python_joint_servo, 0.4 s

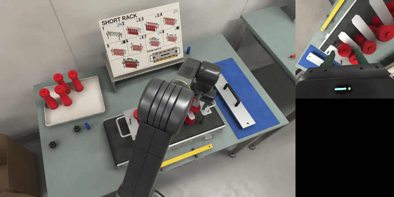R joints 55 42 75 0 63 -3, 318 -491 244, 0 0 -100, 79 61 0, 64. Torso joints 467. Base. Camera 40 -63 1082, 42 -26 -87, -51 -86 1
arm.servo_j([0.968, 0.740, 1.308, -0.002, 1.097, -0.051])
arm.gripper.move(0.064)
torso.move(0.467)
base.move(0.000, 0.000, 0.000)

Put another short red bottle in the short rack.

arm.servo_j([0.921, 0.638, 1.251, -0.001, 1.256, -0.018])
